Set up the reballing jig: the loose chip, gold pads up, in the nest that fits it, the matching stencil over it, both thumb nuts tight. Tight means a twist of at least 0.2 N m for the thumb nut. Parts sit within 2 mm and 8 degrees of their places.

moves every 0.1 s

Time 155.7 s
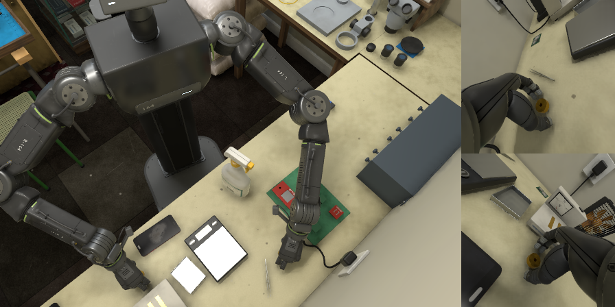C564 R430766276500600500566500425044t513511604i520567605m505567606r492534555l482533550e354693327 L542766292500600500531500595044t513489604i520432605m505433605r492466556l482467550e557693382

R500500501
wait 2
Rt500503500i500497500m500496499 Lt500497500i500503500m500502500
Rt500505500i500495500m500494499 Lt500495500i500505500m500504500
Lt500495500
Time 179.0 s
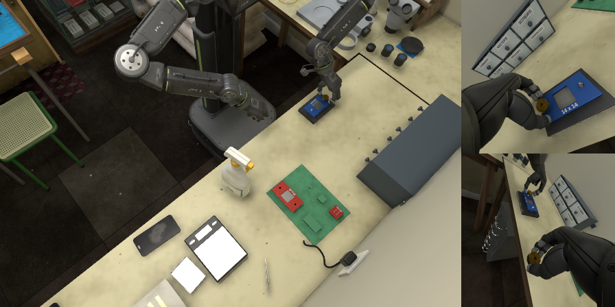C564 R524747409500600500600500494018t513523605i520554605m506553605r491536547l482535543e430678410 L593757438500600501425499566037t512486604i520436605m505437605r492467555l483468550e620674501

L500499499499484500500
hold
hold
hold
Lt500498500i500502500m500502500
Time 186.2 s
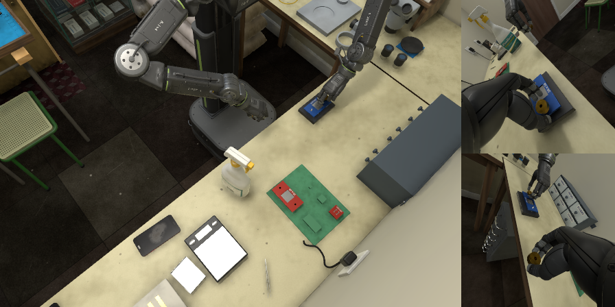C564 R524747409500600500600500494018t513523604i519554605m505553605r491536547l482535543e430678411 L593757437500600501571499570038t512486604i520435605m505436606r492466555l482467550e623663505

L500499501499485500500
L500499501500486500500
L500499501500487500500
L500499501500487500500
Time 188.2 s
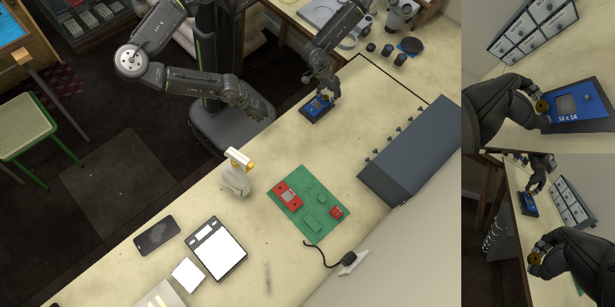C564 R524747409500600500600500494018t512523604i520554605m505553605r491536547l482535543e430678411 L592757437500600500409500541038t512486604i520435605m505436606r492466555l482467550e614670492

hold
Lm500501499
Lt500495500i500504500m500506499
Lm500505500
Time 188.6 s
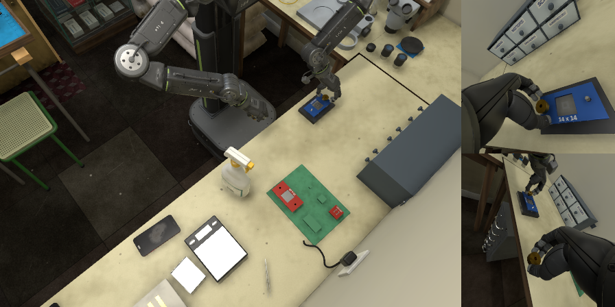C564 R524747409500600500600500494018t512523604i520554605m505553605r491536547l482535543e430678411 L592757437500600500409500541036t512485604i520436605m505437605r492466555l482467550e614670492

Rt503512497 Li500504500m500504500
Lt500496500i500504500m500504500
Lt500496500i500504500m500505500
Li500504500
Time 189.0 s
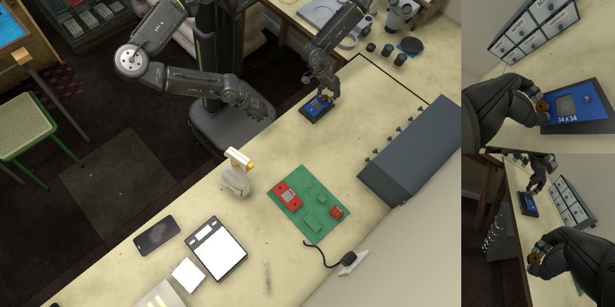C564 R524747409500600500600500494018t513522604i520554605m505553605r491536547l482535543e430678411 L592757437500600500409500541025t512480604i520441605m505443605r492466555l482467550e614670492

Lt500496500i500504500m500504500
Lt500496500i500504500m500499500
Lt500501500i500504500
Li500504500
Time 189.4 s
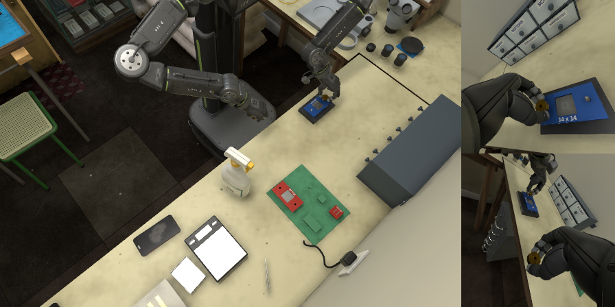C564 R524747409500600500600500494018t513522604i520554605m505553605r491536547l482535543e430678411 L592757437500600500409500541021t512478605i520445605m505443606r492466555l482467550e614670492

L501500502500505500500t501496499i500501500m500503499
L500499501500512500500t501488497i500504498m500506498r500500498l501500498
L500499501500520500500e506491507
L500499501500526500500t500491498r500500497
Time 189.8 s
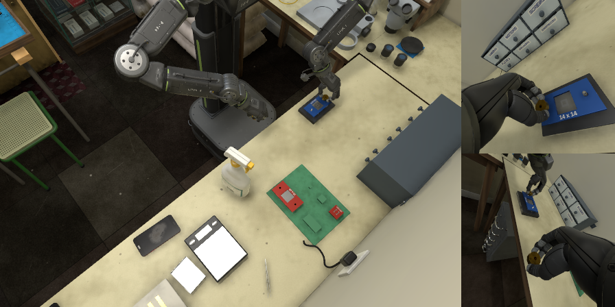C564 R524747409500600500600500494018t513522604i520554605m505553605r491536547l482535543e430678411 L592757437500600500416500554018t513477604i520447604m505445605r492466554l483467548e615669493

L500499502500531500500t500490497m500505498l501500498e513493517
L500499502500535500500t500488497i499504499r500500498e518504527
L500499502500538500500t500486496i499505499m500506498r500500498l500500498e521512536
L501499501499541500500t500485496i499506499m500507498r500500498l500500498
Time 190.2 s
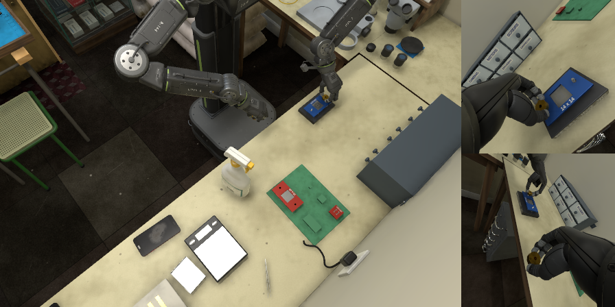C564 R524747409500600500600500494018t513522604i520554605m505553605r491536547l482535543e430678411 L592757437500600501441499581018t514476604i520447604m505445605r492466552l483467547e621669501

L501499501499544501500t500483494i499507498m500508497r500500498l500500498e516504532
L501499500499546501500t500483495r500500498l500500498
Rt500512497 L501499501499548501500r500500498e505480508
L500498501499549500500r500499498l500499499
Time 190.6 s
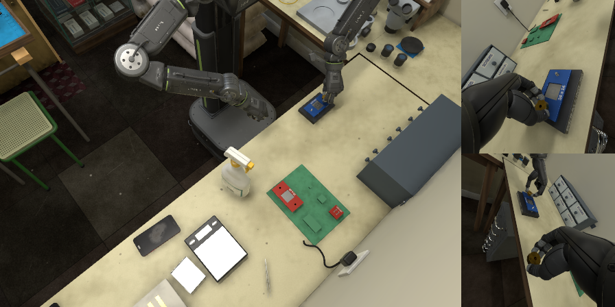C564 R524747409500600500600500494018t513522604i520554605m505553605r491536547l482535543e430678411 L592757437500600500498500600017t514476604i520447604m505446605r492466549l482467544e625667509

L500498501499544500500
L500498501500534500500
L501498501500526501500t499483494i499505498r499499499l500499499
L500498500500522500500
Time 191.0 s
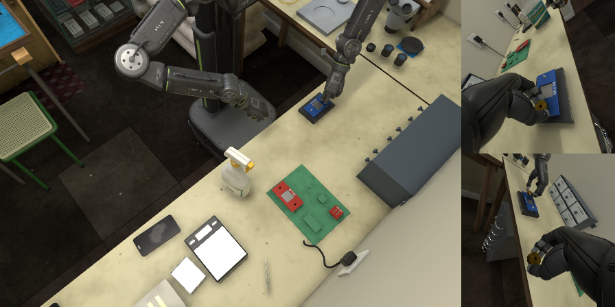C564 R524747409500600500600500494018t513523604i520554605m505553605r491536547l482535543e430678411 L593757437500600500539500592017t514476604i520447604m505446605r492465548l482466543e622657503

L500498500500522500500e491491486
L500498500500529500500
L500499501501539500500
L500499501501547499500t498481494i499504499m500506498r500499499e497517493
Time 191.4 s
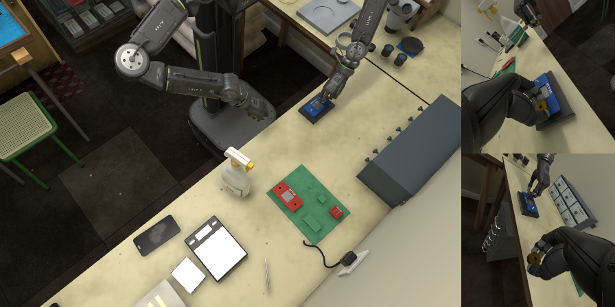C564 R524747409500600500600500494018t513523604i520554605m505553605r491536547l482535543e430678411 L593757437500600500570500572017t514477604i520448604m505446605r491465547l482465543e620656500

L500499501501548500500e498526494
Re501502500 L501499501500547500500e497533495
L501499501500545500500e494535492
L501499501500543499500
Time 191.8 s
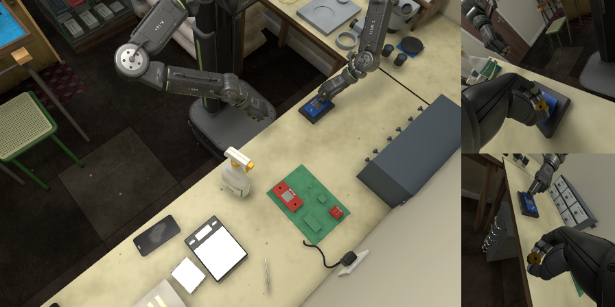C564 R524747409500600500600500494018t513523604i520554605m505553605r491536547l482535543e430678411 L593757437500600500596500529017t513476604i520447604m505446605r491464547l482465543e619666498

L500500501500540499500
L499500500500537500500t498483495m500508497e482518479
L499500500500534500500e482520481
L499500500500530500500
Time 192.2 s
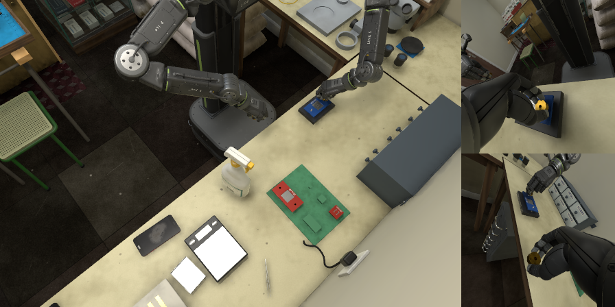C564 R524747409500600500600500494018t513523604i520554605m505553605r491536547l482535543e430678411 L593757437500600500599500484017t513476604i520447604m505445605r491464547l482465543e614672492

L499500501500526500500
L499500501501518500500
hold
hold
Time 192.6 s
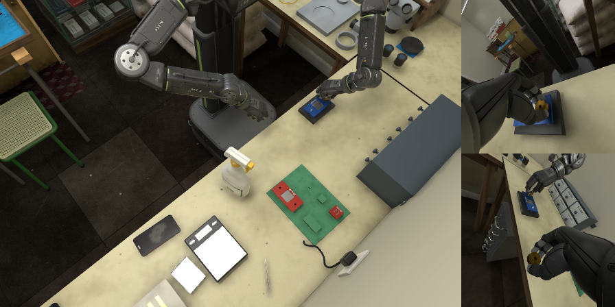C564 R524747409500600500600500494018t513523604i520554605m505553605r491536547l482535543e430678411 L593757437500600501592500460017t512476604i520447604m505445605r491464547l482465543e610675488

hold
Lt499486495i500504499m500508497
Rt502512497i498493498 Lt500494499i500502500m500503499
Lt500501500i500499500m500499500
Lt500501500
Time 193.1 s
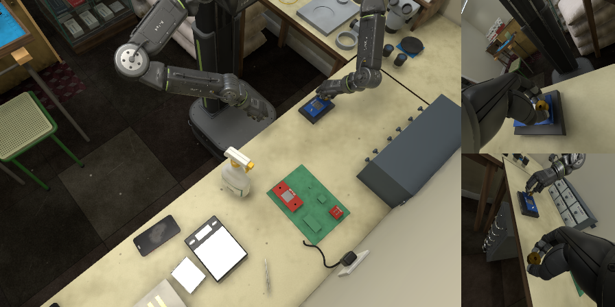C564 R524747409500600500600500494018t513522604i519554605m505553605r491536547l482535543e430678411 L593757437500600501592500460019t513477605i520447605m505445605r491464547l482465543e609675488

L499500501t500501500i500498500m500498500
Lt499501500i500497500m500497500
Lt499504500i500495500m500495500
Lt499509499i500491500m500492500r500500501l500502502
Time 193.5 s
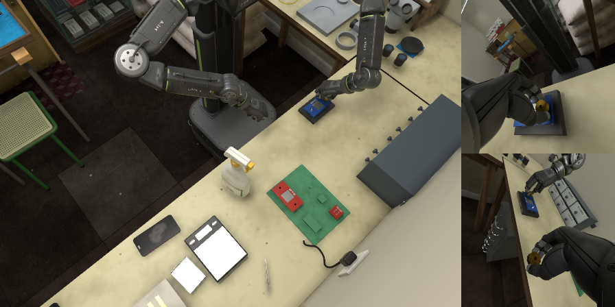C564 R524747409500600500600500494018t513523604i519554605m505553605r491536547l482535543e430678411 L593757437500600501592500460025t512480605i520444605m505442605r491464547l482465543e609675488

Lt500509499r500502505l500501505
Lt500505500i500495501r500501504l500501504
Lt501501500i500498501r500501506
Lr500501504l500500501
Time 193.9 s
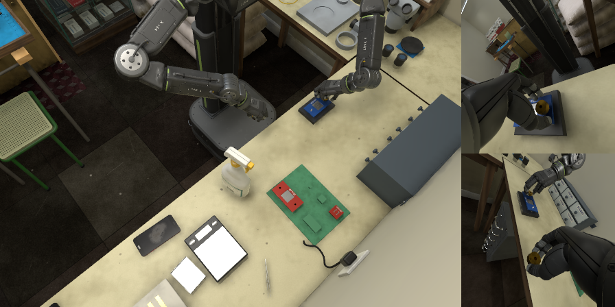C564 R524747409500600500600500494018t513523604i519554605m505553605r491536547l482535543e430678411 L593757437500600501592500460039t512487604i520436605m505435605r491465551l482467547e609675488

Lr500501504l500500501
L500499501499492500500t500499500r500500502l500500501
L499499501499481500500r500500501l501500501
Rt500512497 L499499501499469500500l501500501
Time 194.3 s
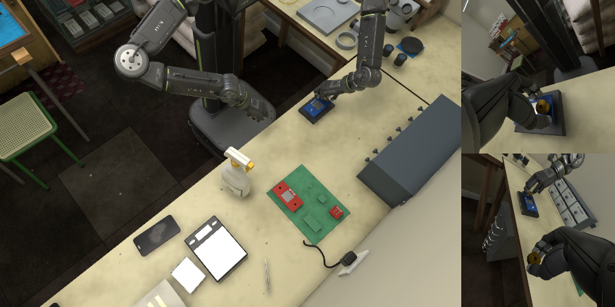C564 R524747409500600500600500494018t513523604i519554605m505553605r491536547l482535543e430678411 L593757437500600500595500468038t513486604i520436606m505435605r492466555l482467548e611675489

L500499501500461500500l500500501
L500499500500454500500l500500501
L500499500500449500500l500500501
L499499501499444500500
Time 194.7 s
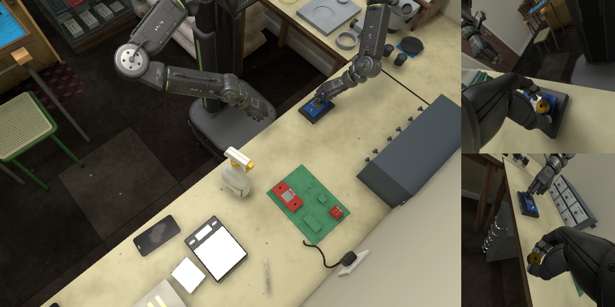C564 R524747409500600500600500494018t513523604i519554605m505553605r491536547l482535543e430678411 L593758437501600501598499519038t513486604i520436606m505435605r492466555l482467549e619671499

L500498501499442500500
L500498502499452501500
L500498502499466501500
L500499501499478501500
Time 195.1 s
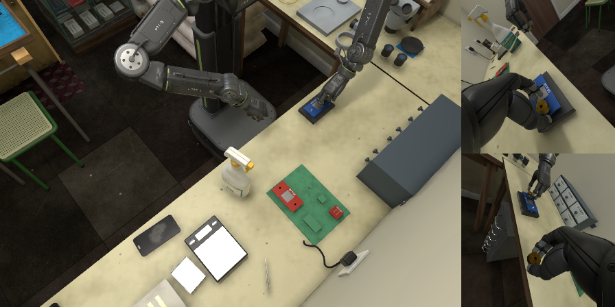C564 R524747409500600500600500494018t513523604i519554605m505553605r491536547l482535543e430678411 L593757437500600501571499570038t513486604i520436606m505435605r492466555l482467550e623663504

L500500501499483500500
L500500501500484500500
L500499501500485500500
L499499501500485500500
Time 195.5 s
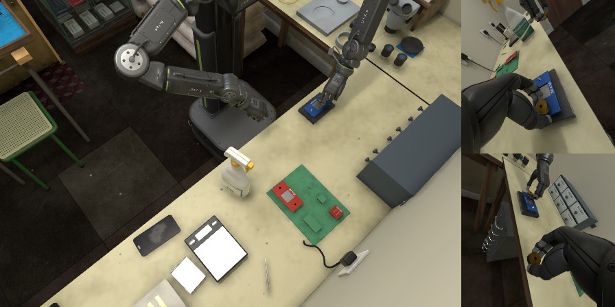C564 R524747409500600500600500494018t513523604i519554605m505553605r491536547l482535543e430678411 L593757437500600500555500583038t513486604i520436606m505435605r492466555l482467550e622658502

L499498501499485500500
L499498500499479500500e496492495
L500499500499464500500e499499499
L501500502501449499500e505512507
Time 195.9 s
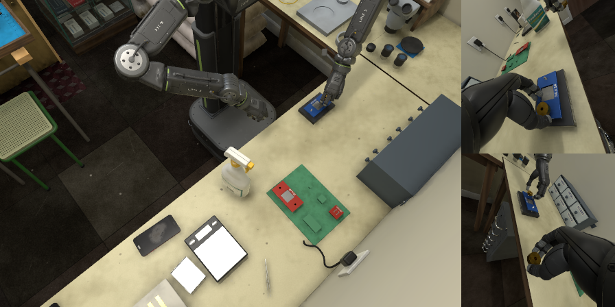C564 R524747409500600500600500494018t513523604i519554605m505553605r491536547l482535543e430678411 L592757435499600498532502595038t513486604i520436606m505435605r492466555l482467550e620655500

L502501505503440499500
L501501506502439500500
L501501504501441500500e494525489
L501500502500443500500
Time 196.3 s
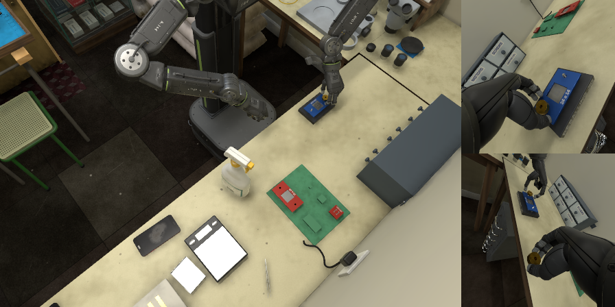C564 R524747409500600500600500494018t513523604i519554605m505553605r491536547l482535543e430678411 L593757437500600501462499592038t513486604i520436606m505435605r492466555l482467550e621663501

L500500501499448499500e485519478
L499499501499453499500
L499499501499459499500
L499499501500467500500e485510482
